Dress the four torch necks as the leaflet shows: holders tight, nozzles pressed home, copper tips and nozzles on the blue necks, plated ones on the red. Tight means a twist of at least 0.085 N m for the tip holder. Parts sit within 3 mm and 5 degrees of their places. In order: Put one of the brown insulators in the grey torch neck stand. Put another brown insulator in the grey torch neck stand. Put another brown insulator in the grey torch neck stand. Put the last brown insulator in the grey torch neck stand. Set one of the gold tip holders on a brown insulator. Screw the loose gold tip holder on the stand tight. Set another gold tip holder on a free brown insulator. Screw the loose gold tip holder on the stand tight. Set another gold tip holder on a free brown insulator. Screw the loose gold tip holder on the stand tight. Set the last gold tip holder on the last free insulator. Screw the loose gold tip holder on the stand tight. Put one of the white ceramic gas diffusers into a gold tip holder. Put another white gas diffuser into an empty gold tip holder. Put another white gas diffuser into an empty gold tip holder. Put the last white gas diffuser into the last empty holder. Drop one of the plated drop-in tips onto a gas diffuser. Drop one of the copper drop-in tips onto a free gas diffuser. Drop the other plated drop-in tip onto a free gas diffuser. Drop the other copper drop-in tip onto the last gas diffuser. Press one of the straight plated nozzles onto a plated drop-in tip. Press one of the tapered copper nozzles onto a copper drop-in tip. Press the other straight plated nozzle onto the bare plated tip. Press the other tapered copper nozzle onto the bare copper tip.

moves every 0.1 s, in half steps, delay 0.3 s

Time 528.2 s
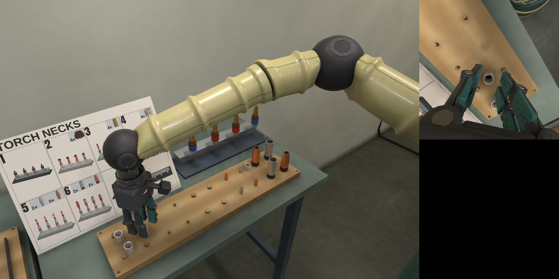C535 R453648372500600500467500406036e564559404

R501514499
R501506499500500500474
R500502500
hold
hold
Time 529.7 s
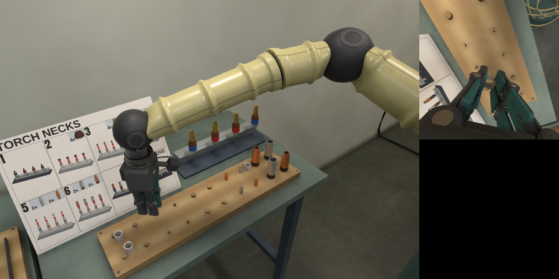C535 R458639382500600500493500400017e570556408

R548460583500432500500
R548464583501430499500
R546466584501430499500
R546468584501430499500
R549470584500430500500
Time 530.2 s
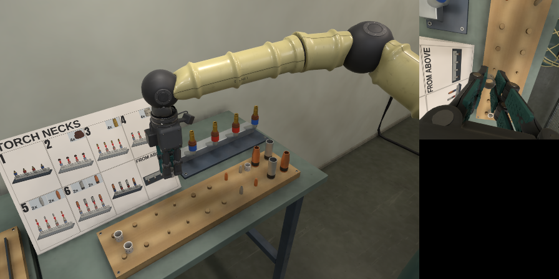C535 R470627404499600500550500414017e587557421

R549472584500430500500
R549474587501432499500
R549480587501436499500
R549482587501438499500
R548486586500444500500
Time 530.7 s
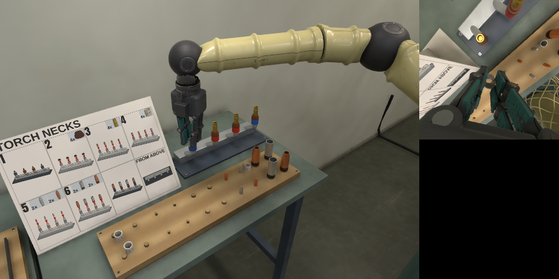C535 R484619427499600500593501462017e603560431

R546490581500452500500
R539500569501462499500
R530510552501472499500
R517514531501482499500
R507514515500490500500
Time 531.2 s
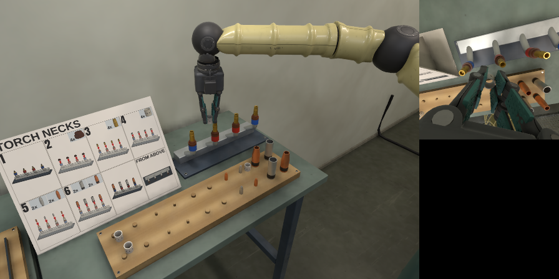C535 R497615450500600500599501513017e615563437

R501508504
R501502501500498500500
R500500500
hold
hold
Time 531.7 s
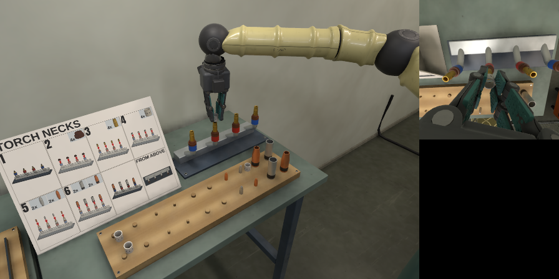C535 R500619456500600500597500525017e619566439

hold
R501504499
R500508497
R499512499
R500514500
R500516500
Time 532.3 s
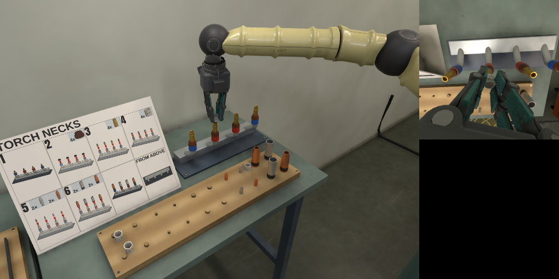C535 R500619456500600500597500526017e619566439

R500518500
R500522500
R500524500
R500524500
R501520499
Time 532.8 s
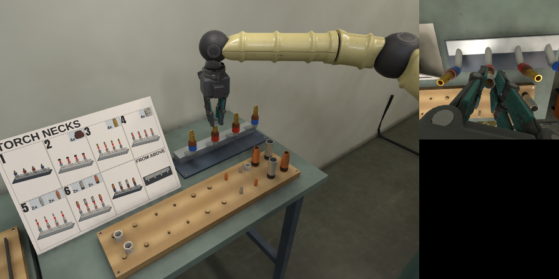C535 R500624456500600500597500526017e619568439

R501514499
R500508500
hold
hold
hold
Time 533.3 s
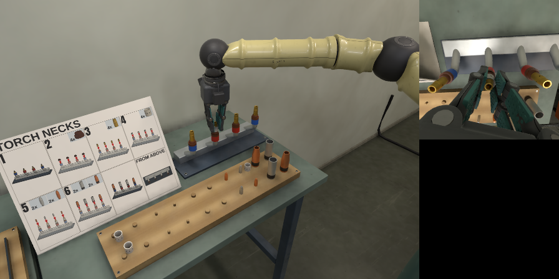C535 R500629456500600500597500526017e619571440

R501500499500500500519
hold
hold
hold
R499492499
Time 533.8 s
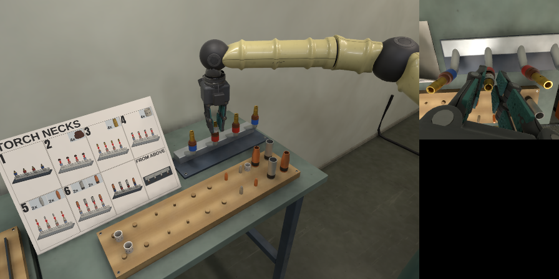C535 R500629456500600500597500526031e619571440

R499480499
R497464497
R496448493
R484448476501498499500
R464464451501496499500
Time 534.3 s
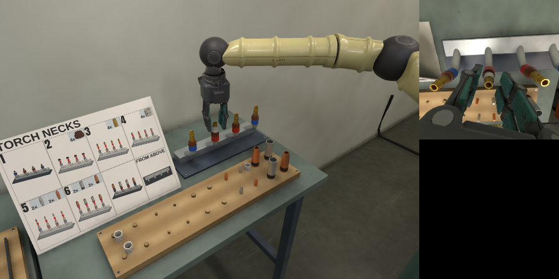C535 R500626456500600500597500526036e619570440

R447484429500494500500
R438500417500494500500
R438510415500494500500
R438516415500492500500
R437520413500492500500
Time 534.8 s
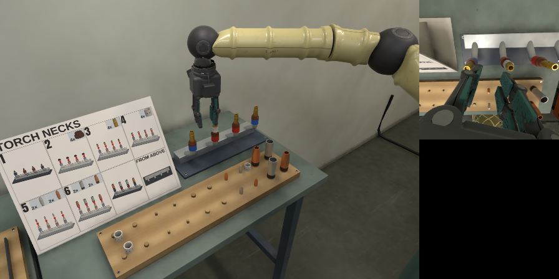C535 R491617444500600500596500529036e613564436

R438524415499492501500
R439526416499492501500
R439528416500490500500
R438528415501490501500
R438530415501492501500
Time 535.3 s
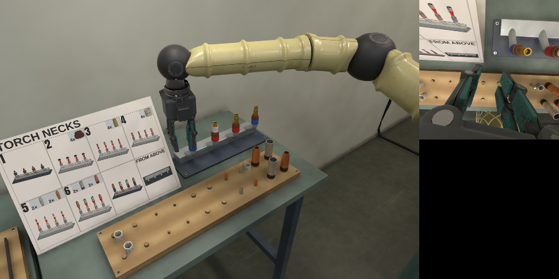C535 R474622421500600500593500536036e596565429

R441532417499492501500
R442534419499492501500
R441536420500492500500
R441538417500492500500
R442538419501492501500
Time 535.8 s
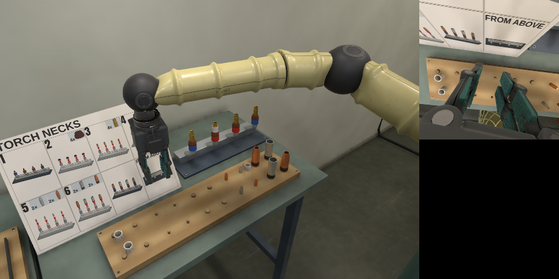C535 R458631398500600500590500543036e578569419

R444540423500492503500
R451538433e447540457
R470526459500498500500e470532474
R491510486e489516492
hold
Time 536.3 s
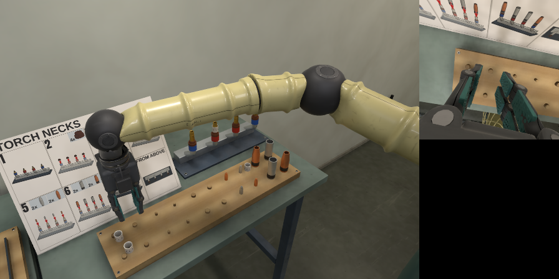C535 R442641376500600500587500550036e560576406

hold
hold
hold
R503498506 B500500501
R506498508 B500500504
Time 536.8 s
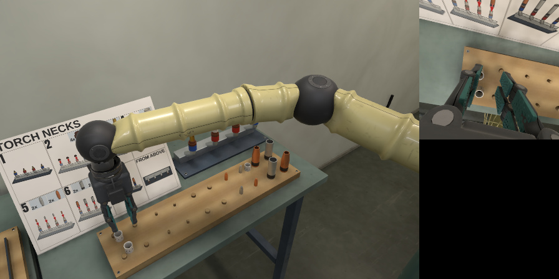C535 R440644373501600500587499550036e556580402

R506500511500502500500 B500500509
R507500513 B500500513
R510500518500504500500 B500500517
R514500526 B500500519
R518500530500504500500 B500500520
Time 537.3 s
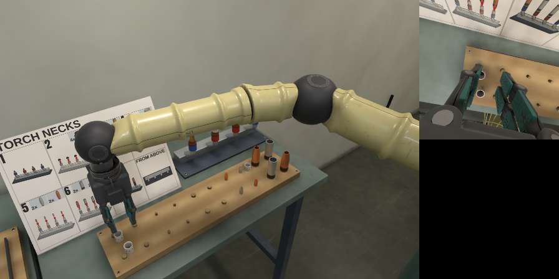C535 R439644372500600500586500551036e556580403

R520500536500506500500 B500500520
R521498538500508500500 B500500518
R520498538500508500500 B500500515
R520500536500506500500 B500500512
R517500530500504500500 B500500507
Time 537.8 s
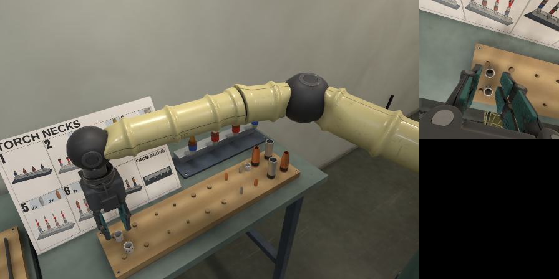C535 R437644368500600500585500553036e552580404

R514500527500504500500
R513498523500504500500
R509500518
R505500509500502500500
R503500503
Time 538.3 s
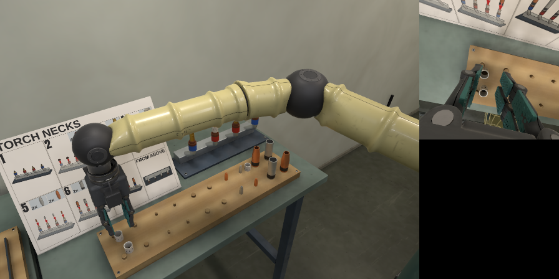C535 R439644371500600500586500551036e553579409

hold
hold
hold
R494502492
R489504486
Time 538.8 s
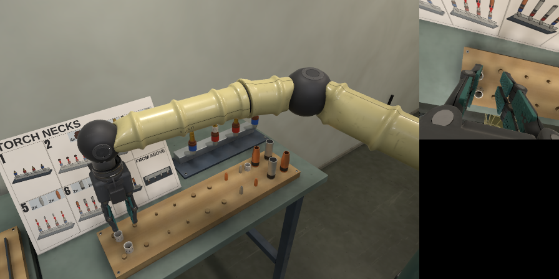C535 R440643373500600500586500550036e555579410

R485508481
R485510481
R490516488
R494522492
R496528495
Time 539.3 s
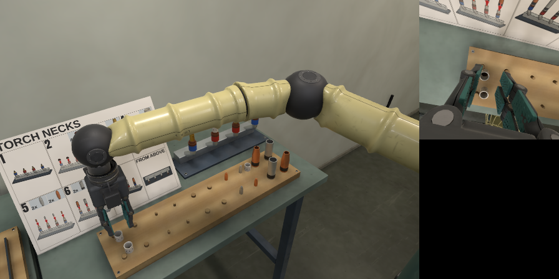C535 R438645370500600500586500550036e552580408

R500528497
R502524499
R501516502
R500508500
R500504500
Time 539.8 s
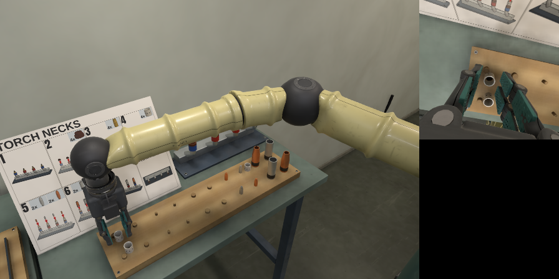C535 R437651369500600500587500550036e550583407

R500502500500500500474
R500500500
hold
hold
R500498500
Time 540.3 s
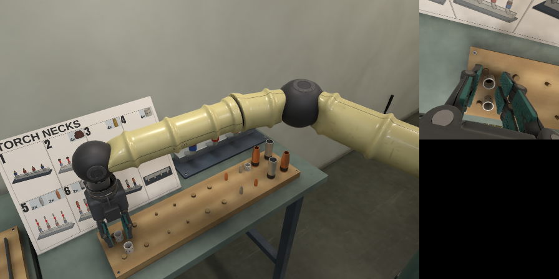C535 R436653369500600500586500550029e550584407

R500488500
R501474502
R509464511
R517460525
R529456549
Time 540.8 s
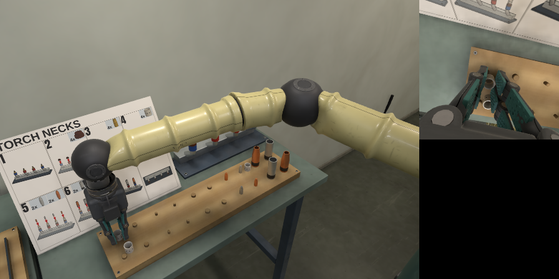C535 R436652369500600500586500550017e550584407

R540452568
R549450579
R551452582
R551454582
R550456583
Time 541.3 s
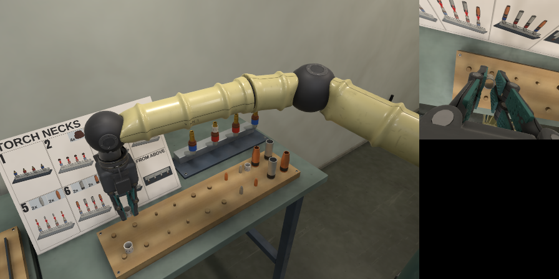C535 R444640381499600500586500550017e558578413

R552458584
R554460585
R552462587
R551462585
R552464587
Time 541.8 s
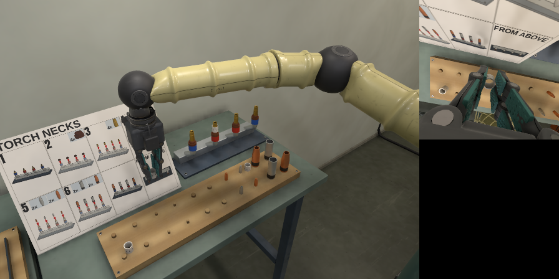C535 R458628404499600500586500550017e574572426

R552466587
R552472587
R551478582
R544490570
R535500556
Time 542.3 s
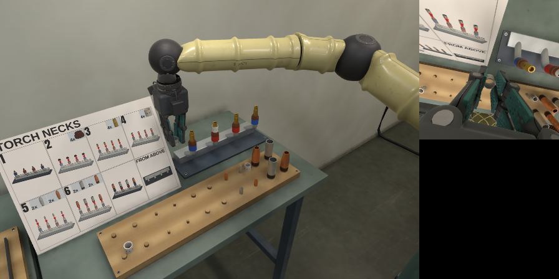C535 R472618428499600500586501550017e590568435

R522510536
R509514518
hold
R500502500
hold
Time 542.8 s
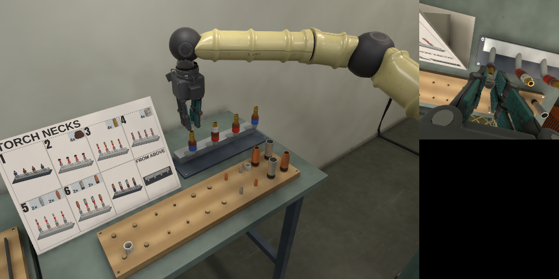C535 R481618443500600500586500550017e601568440

hold
R500504500
R500510500
R500512500
R500512500
R499516498
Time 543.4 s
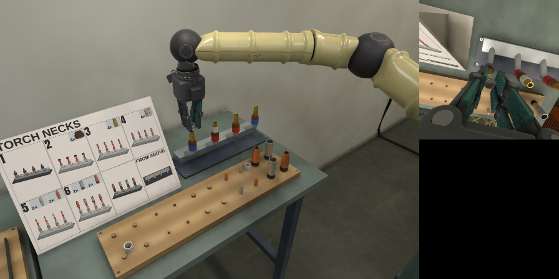C535 R481619443500600500587500550017e602568440

R499520498
R500522500
R500522500
R500522500
R499522498
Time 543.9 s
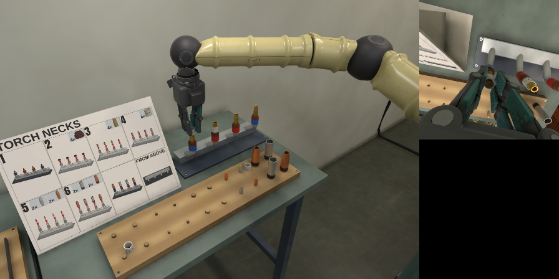C535 R481623443500600500587500550017e601570441

R499516498
R502508499
hold
hold
R500498500500500500518
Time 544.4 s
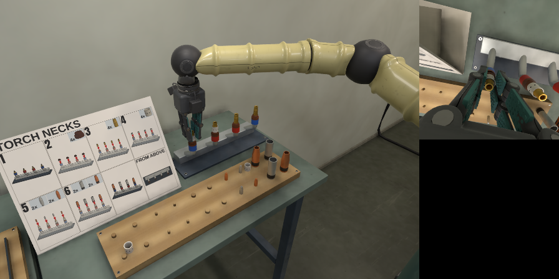C535 R481629443500600500587500550017e601573441

hold
hold
hold
hold
R500488500
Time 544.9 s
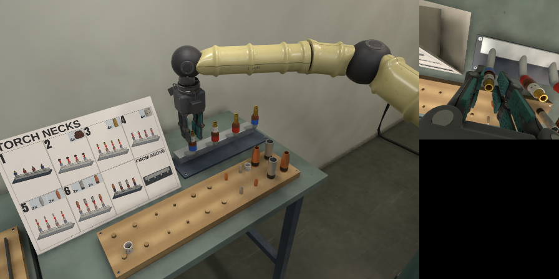C535 R481629443500600500586500550035e602573441

R499474498
R499460496
R496456488
R485466466
R472480440e470492485
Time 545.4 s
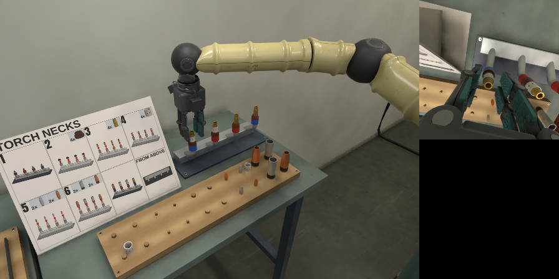C535 R481626443500600500587500550036e602572441

R463496419
R460508409
R459514405
R459518405
R459522405
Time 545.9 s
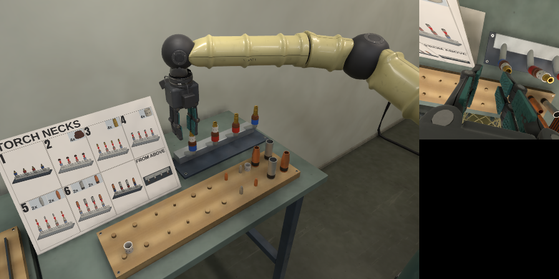C535 R476619432500600500586500550036e596568438

R459526407
R460528409
R461528408
R461530408
R459534407
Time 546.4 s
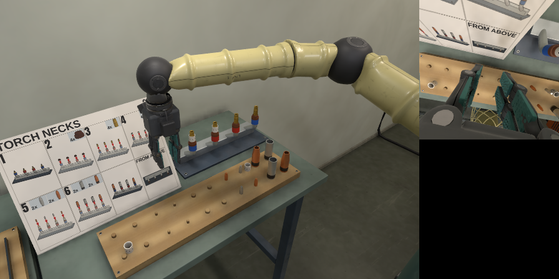C535 R465624406500600500587500550036e583568431

R460538412
R461540413
R464542414
R467544421
R471542436
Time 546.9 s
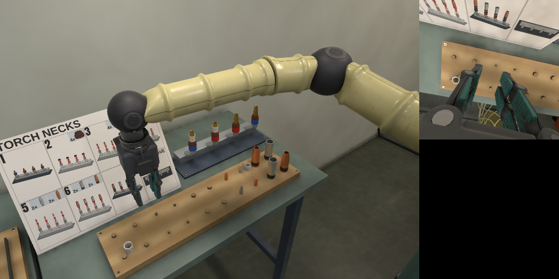C535 R454633381500600500587500550036e567571421

R479540452
R489532473
R496522488
R499510496
hold
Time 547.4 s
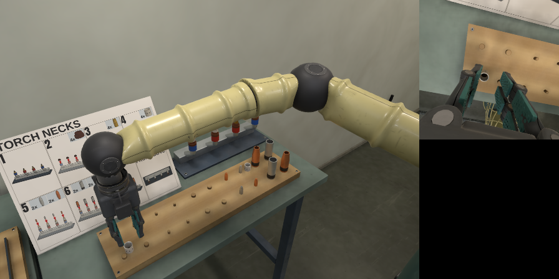C535 R446645362500600500587500550036e555577411

hold
R500508500
R500518500
R499522498
R499520498
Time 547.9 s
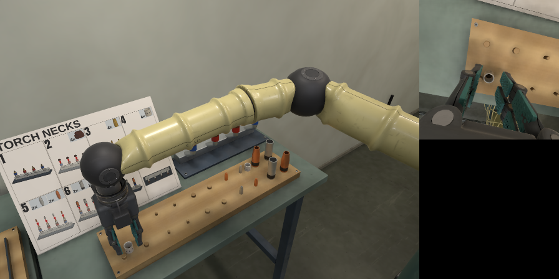C535 R445648360500600500586500550036e554579410

R500514500
hold
R501502502
R500500500500500500474
hold
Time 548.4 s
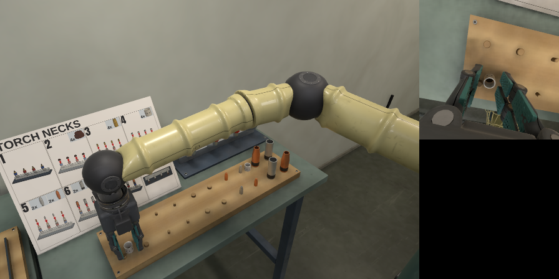C535 R445653360500600500586500550036e554581410

hold
R502500499
R502498499
R500488500
R501476502
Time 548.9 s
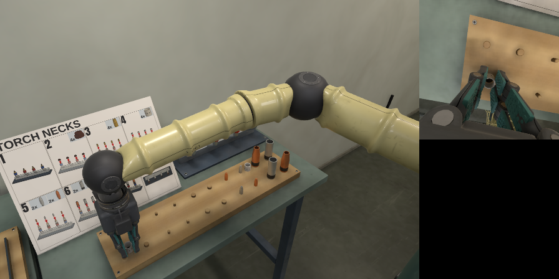C535 R445653360500600500586500550017e554581410

R509470511
R519468526
R532464549
R544462567
R553462578499500498500
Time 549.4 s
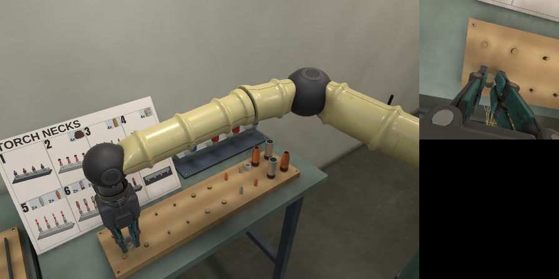C535 R446648362500600500586500550017e555579411

R555466581
R555468581e566492550
R555468581
R557468583
R557468583
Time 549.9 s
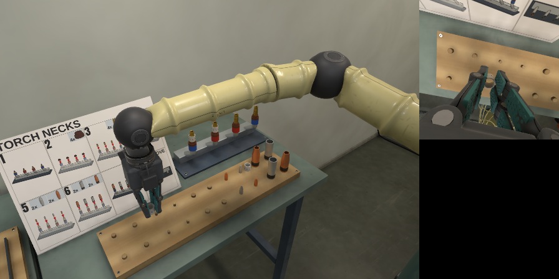C535 R459639381500600500586500550017e569574423

R555470581
R557472583
R557474583
R558474584
R557474583
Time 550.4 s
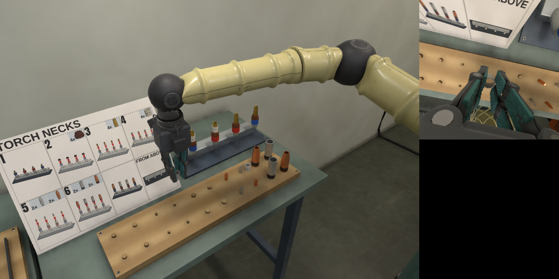C535 R474630404500600500586500550017e588571435

R555474584
R555474584
R557476583
R557478583
R557480583e558504515
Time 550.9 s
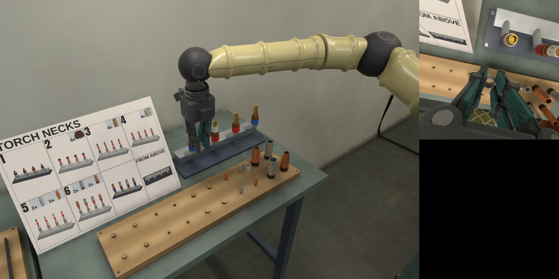C535 R489623427500600500586500550017e607568442

R558482584
R558484584
R555484584
R553490578
R546498566
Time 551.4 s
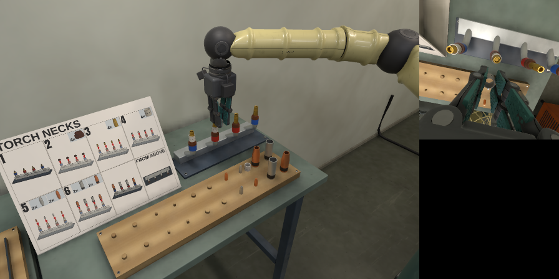C535 R505618450500600499586500550017e624568447

R536504554
R522510534
R510512515
R504508505
hold
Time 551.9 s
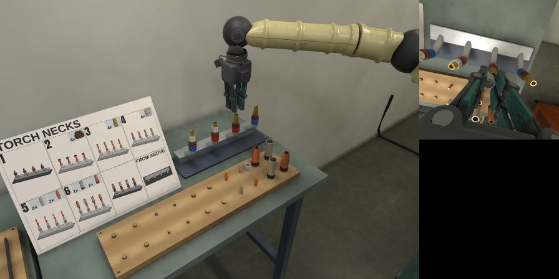C535 R517617468500600499586500550017e635569449

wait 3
R499500498
hold
R499500498
hold
hold
R500504497
R500508497
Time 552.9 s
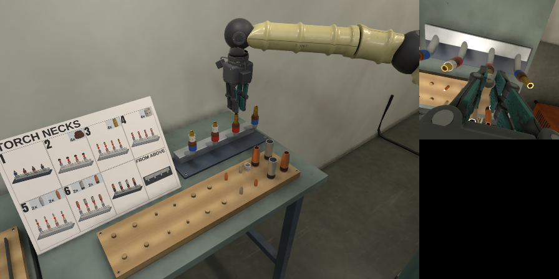C535 R518619469500600500586500550017e636570449

R500512497
R502514499
R500516500
R500518500
R499522498
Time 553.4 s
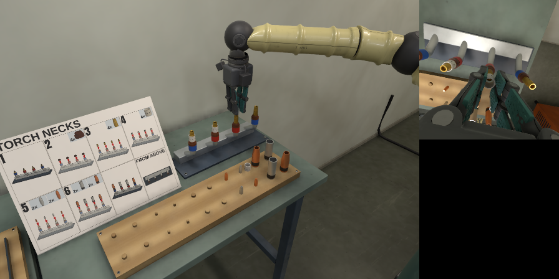C535 R518621469500600500586500550017e636570449

R499524498
R499524498
R499520498
R499514498
R499508498
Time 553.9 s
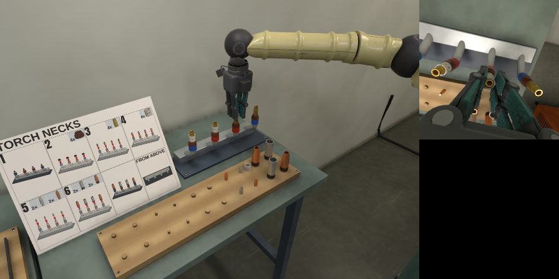C535 R518626469500600500586500550017e637573450

hold
hold
hold
R499500498500500500519
hold
hold
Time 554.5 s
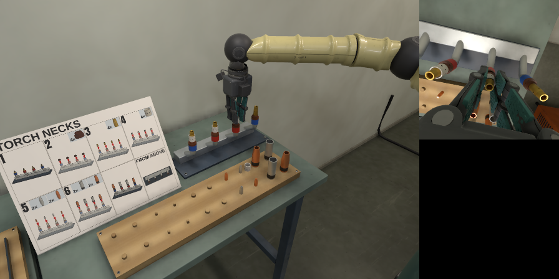C535 R518629469500600500586500550017e637574450

hold
R500492500
R500480500e503500500
R500468497
R502460496500504500500
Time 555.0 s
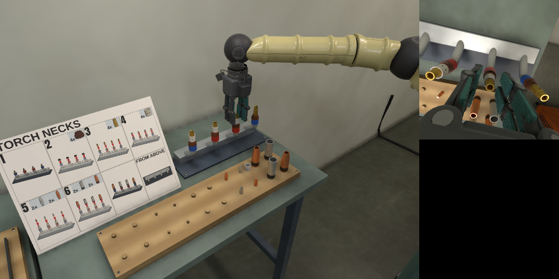C535 R518629469500600500586500550036e637574450

R506456479500514500500
R515460455500528500500
R523468430500544500500
R529480412500558500500
R530494404500570500500
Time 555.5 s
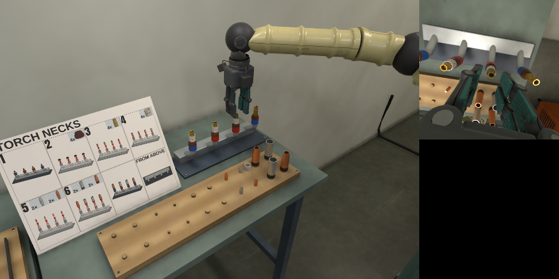C535 R519620466500600500590500544036e638571449

R528514401499576498500
R522538410497580500500e520496499
R515566426497580500500e510510502
R507588451497578500500e499520506
R497598477497570500500e491530508
